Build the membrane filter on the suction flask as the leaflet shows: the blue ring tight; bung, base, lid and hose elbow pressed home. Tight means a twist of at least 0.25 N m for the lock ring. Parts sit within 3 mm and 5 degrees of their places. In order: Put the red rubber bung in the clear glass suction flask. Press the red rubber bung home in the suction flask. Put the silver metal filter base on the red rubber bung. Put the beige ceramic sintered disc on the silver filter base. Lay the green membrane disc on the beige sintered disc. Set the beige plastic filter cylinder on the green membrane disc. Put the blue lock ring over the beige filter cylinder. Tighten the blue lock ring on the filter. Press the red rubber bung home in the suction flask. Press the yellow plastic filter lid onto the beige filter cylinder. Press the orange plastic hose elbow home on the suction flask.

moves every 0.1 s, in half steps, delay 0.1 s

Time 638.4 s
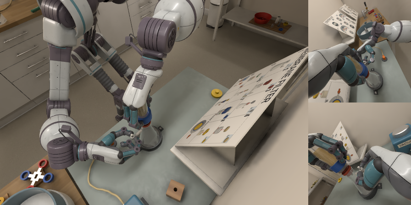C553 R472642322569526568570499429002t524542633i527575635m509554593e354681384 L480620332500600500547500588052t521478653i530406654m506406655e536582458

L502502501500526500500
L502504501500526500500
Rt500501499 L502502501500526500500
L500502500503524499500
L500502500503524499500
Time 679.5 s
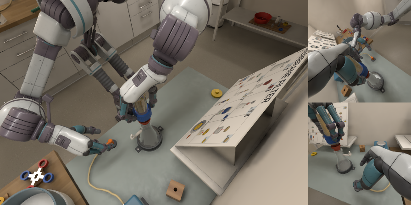C553 R441644320540583540571499430043t521515653i521601655m509554593e325659379 L481615332500600500587500550052t521479653i530407655m506406655e528571451

R484526509487498516500
R490518506490500510500
hold
R499502502499500502500
hold
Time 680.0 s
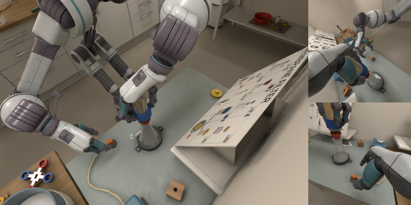C553 R437650322530590530571500430043t521515653i521601655m509554593e321658382 L481615332500600500587500550052t521479653i530407655m506406655e528571451

hold
hold
Lt503478496i499513498m501509498
L498500499t503472494i499517496m501511497
Lt503471494
L500502500t502470493i499519496m501512497
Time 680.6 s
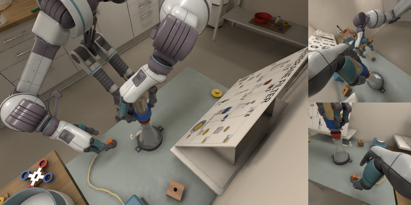C553 R437650322530590531572500430043t521515653i521601655m509554593e321658381 L481615332500600500587500550051t522478653i530407655m506407655e528571450

L500502500i499518496
L500506500
L500506500t502471494
L502506501
L500504500
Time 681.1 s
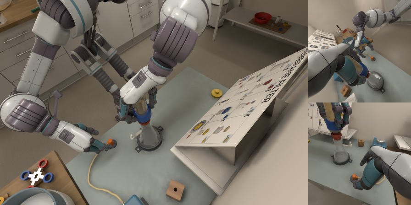C553 R437650322530590531572500430043t521515653i521601655m509554593e321658381 L481616332500600500587500550051t522478653i530408654m506407655e528572450

L500504500t502473494i499517497m501511497
L498506499
L500506500
L499508502e502498501
L500498500
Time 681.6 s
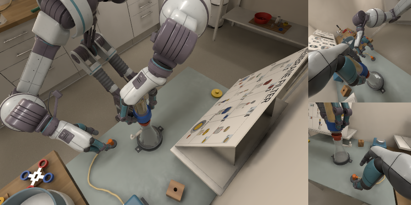C553 R437650322530590531572500430043t521515653i521601655m509554593e321658381 L481617332500600499587500550051t522478653i530408655m506407654e528573450

hold
Lt502474495i499516497m501510498
hold
hold
hold
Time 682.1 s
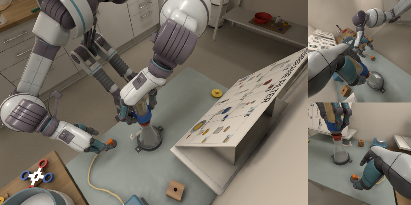C553 R437650322530590531572500430043t521515653i521601655m509554593e321658381 L481617332500600500587500550051t522478653i530407655m506407655e528572450

L499498502
L500500500t501475495
L500502500
L500504500
L499504502
L500504500
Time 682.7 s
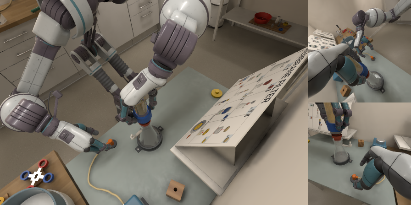C553 R437650322530590531572500430043t521515653i521601655m509554593e321658381 L481618332500600500587500550051t522478653i530407655m506407655e528573450

L500506500
L500506500
L499506502
L500504500
L500504500
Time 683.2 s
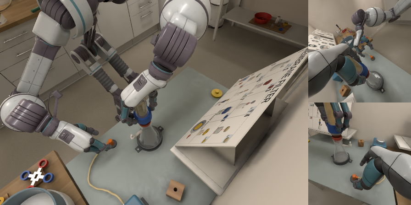C553 R437650322530590531572500430043t521515653i521601655m509554593e321658381 L481619332500600500587500550051t522478653i530407655m506407655e528573450

L500504500
L501504503
L500504500
L500506500
hold
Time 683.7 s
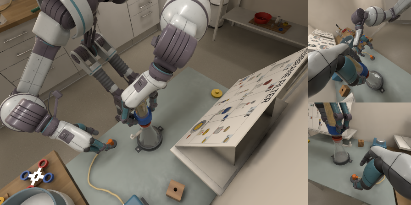C553 R437650322530590531572500430043t521515653i521601655m509554593e321658381 L481620332500600499587500550051t522478653i530407655m506407655e528574451

L500508500
hold
hold
L501500498
hold
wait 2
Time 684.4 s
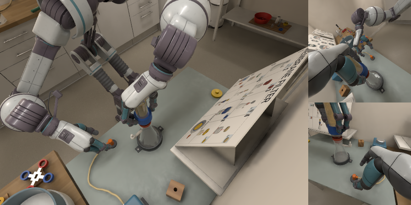C553 R437650322530590531572500430043t521515653i521601655m509554593e321658381 L481620332500600499587500550051t522478653i530407655m506407655e528575450

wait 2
L498504499
L498508499
L500514500
L500518500
L500518500
L500520500
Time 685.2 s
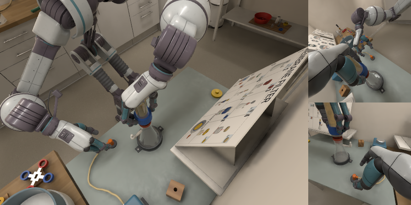C553 R437650322530590531572500430043t521515653i521601655m509554593e321658381 L481621332500600499587500550051t521478653i530408655m506407655e529575451

L501522498t502474495i500517497m500510498
hold
Lt502473494
hold
hold
L501522498t502472494i499518496m501511497
hold
L501524498t502471494
Li499518496
hold
hold
L501524498
L501526498
L501528498
L501530498
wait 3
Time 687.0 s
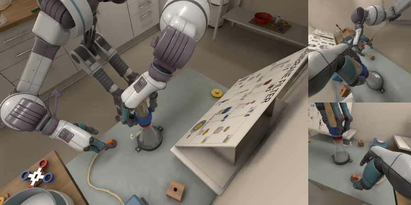C553 R436650323530590531572500430043t521515653i521601655m509554593e321658381 L481621332500600499587501550051t521479653i530409654m505408654e528576450

hold
L501530498
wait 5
L503532499
L503534499
L501536498
L501536498
hold
L504534497503500499500
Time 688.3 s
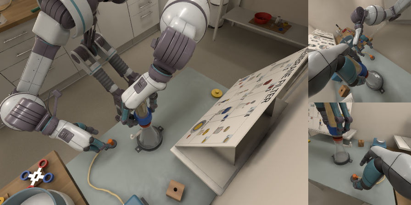C553 R436650323530590531572500430043t521515653i521601655m509554593e321658381 L481622332500600499587501550050t520479653i530409654m505408653e529576451

L504536497
hold
L502536496
L502536496
hold
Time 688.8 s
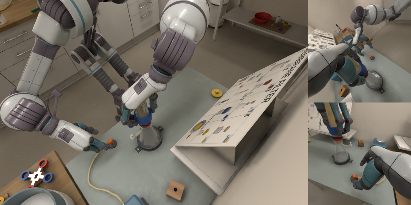C553 R436650323530590531572500430043t521515653i521601655m509554593e321658381 L480623332500600499587501550050t520479653i530409654m505408653e529577450

hold
hold
L502516496
L504526497
hold
L503524499
